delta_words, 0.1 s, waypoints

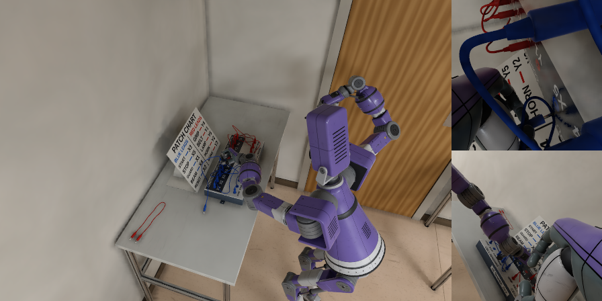R 483 1048 1308, -26 96 -7, -93 -27 -26, 10, tips 18 29 107, 17 65 108, 7 44 74, -10 40 66. L -47 1373 1314, -91 41 -2, 2 0 -100, 1, tips 19 -35 107, 19 -56 108, 7 -45 64, -11 -43 57. Base. Camera 1466, 0 70 71, 100 1 0

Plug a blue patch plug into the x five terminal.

R left 1 tipright 1 open 1t499500500i500499500m499500500r501500498 L left 3 up 4 away 2 tipaway 0 close 1t500496498i500504498m500500500r500500500 B499501500
